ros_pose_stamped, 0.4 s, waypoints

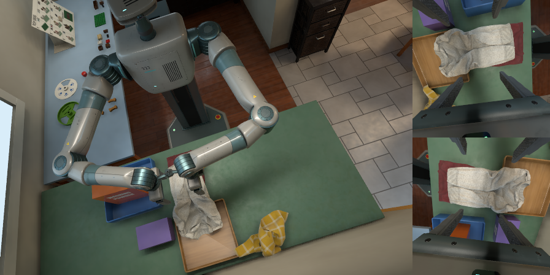R 596 -146 216, 0 0 -100, 100 -1 0, 106. L 594 15 217, 0 0 -100, -100 1 0, 110. Base. Camera 849 158 1244, -40 -5 -91, 23 96 -16
right_pose: {position: {x: 0.5959, y: -0.1462, z: 0.2156}, orientation: {x: 0.709, y: 0.705, z: -0.002, w: 0.001}}
right_gripper: {position: 0.1065}
left_pose: {position: {x: 0.5937, y: 0.0150, z: 0.2171}, orientation: {x: 0.705, y: -0.709, z: 0.002, w: 0.001}}
left_gripper: {position: 0.1101}
base: {forward: 0.0000, left: 0.0000, turn_left: 0.000}

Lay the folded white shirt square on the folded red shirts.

right_pose: {position: {x: 0.5507, y: -0.1469, z: 0.1942}, orientation: {x: 0.709, y: 0.705, z: -0.003, w: 0.001}}
right_gripper: {position: 0.0770}
left_pose: {position: {x: 0.5479, y: 0.0065, z: 0.1943}, orientation: {x: 0.705, y: -0.709, z: 0.000, w: -0.003}}
left_gripper: {position: 0.0771}
base: {forward: 0.0001, left: 0.0000, turn_left: 0.000}
